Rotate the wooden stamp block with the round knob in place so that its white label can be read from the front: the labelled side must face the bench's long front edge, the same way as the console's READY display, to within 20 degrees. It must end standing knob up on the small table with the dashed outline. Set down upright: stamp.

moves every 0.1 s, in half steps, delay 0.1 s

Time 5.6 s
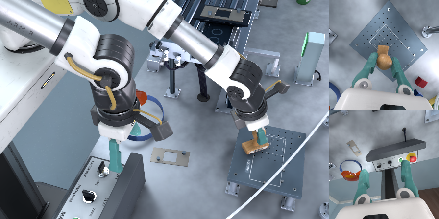C546 R481630347501600500468500405072e413539350 L556666385534594506515501401027e472582409

L497496497498538499500
L495498496498538499500
L495496496500536500500
L495496496500536500500
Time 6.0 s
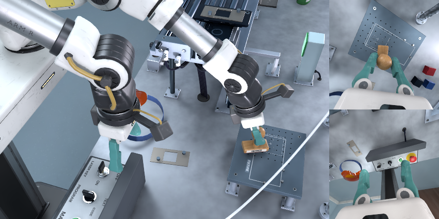C546 R481630347501600500468500405072e413539350 L556665383535594496487501401027e473579413

L495498496500536500500
L495498496500538500500
L495498496500538500500
L497498497499536502500
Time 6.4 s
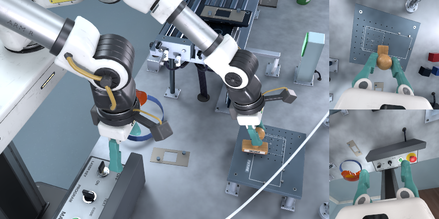C546 R481630347501600500468500405072e413539350 L555665382533594487460501408027e475579418

L497498497499536502500
L495498496498536499500
L495498496498538499500
L495498496500538500500
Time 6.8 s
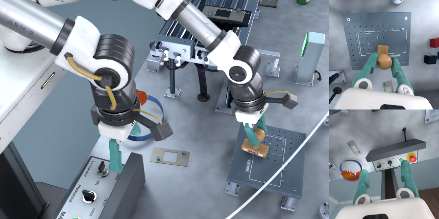C546 R481630347501600500468500405072e413539350 L555666381527594478436501423027e477582424

L495498496500536500500
L495498496500536500500
L495500496500534500500
L497504497500528500500
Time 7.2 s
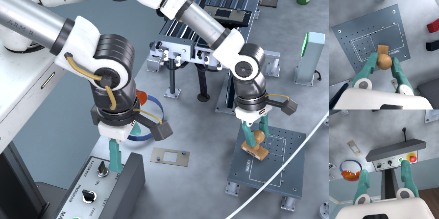C546 R481630347501600500468500405072e413539350 L555666380520594472418501443027e479585427

L496508498500518500500
L496510500
L496506500
hold
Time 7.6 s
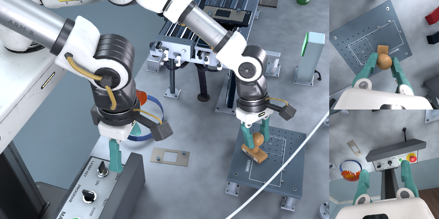C546 R481630347501600500468500405072e413539350 L554668380518594470414501450027e479588427

L497500501500500500500
hold
hold
L497500501500500500537
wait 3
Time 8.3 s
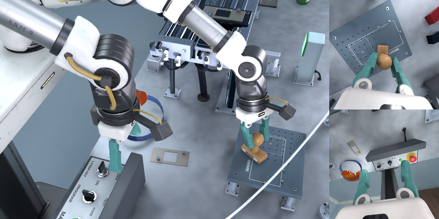C546 R481630347501600500468500405072e413539350 L554668380518594470413501450039e479588427

L498498499
hold
L498496499500494500500
L497496501500484500500
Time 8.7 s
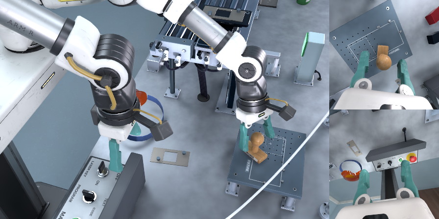C546 R481630347501600500468500405072e413539350 L555668380518594471414500448064e479588427

L497496501500476500500
L497496501500470500500
L497498501501466498500
L499498502501464498500
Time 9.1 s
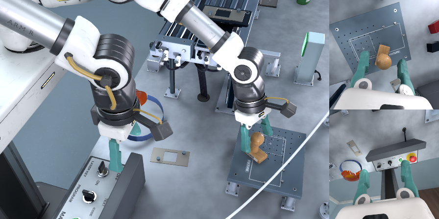C546 R481630347501600500468500405072e413539350 L555668380524594475427501431064e478584425

L498498499500464500500
L498498499500464500500
L497498501500464500500
L499496502500466500500
